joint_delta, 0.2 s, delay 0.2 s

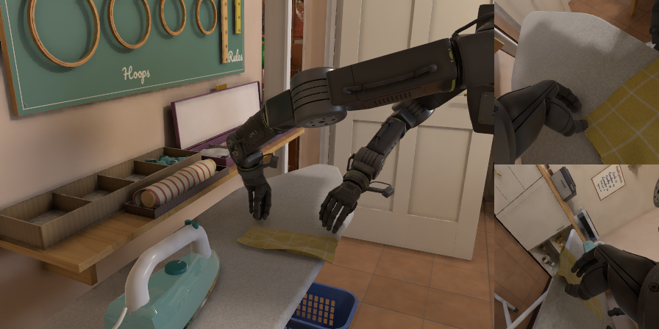R joints 50 26 -99 99 29 -13 3, 368 105 909, 27 37 -89, -8 93 36, 21, tips 12 22 105, 18 57 105, 3 57 105, -10 57 103, -23 58 92. L joints 76 18 -112 51 114 -57 -58, 557 131 909, -14 36 -92, -7 93 37, 22, tips 12 -22 104, 18 -56 105, 3 -56 105, -11 -57 102, -23 -58 92. Torso joints 870. Base. Camera 79 1016 1366, 48 -82 -30, -86 -50 0

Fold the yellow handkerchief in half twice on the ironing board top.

R514523514563504458510499t500501500i500500500m500500500r500500500l500499500 L535526500567487492543501t500500500i500500500m500500500r500501500l500501500 B500500500
